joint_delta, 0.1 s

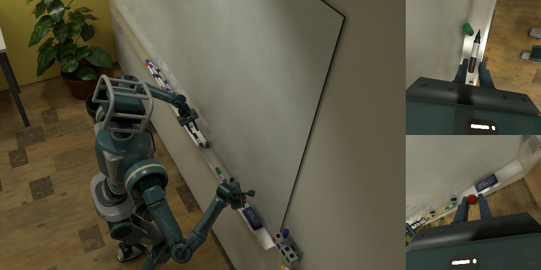R joints 7 55 22 124 69 -95 40, 428 -382 1008, 57 19 -80, -21 -91 -36, 23. L joints 67 63 -83 104 -101 55 -52, 485 245 838, 28 -31 -91, -96 1 -29, 25. Torso joints 374. Base. Camera -232 -1250 2519, 32 62 -72, 90 -44 2

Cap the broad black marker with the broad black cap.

R450520610443503511327477 L500500500500500501501500 B500500500
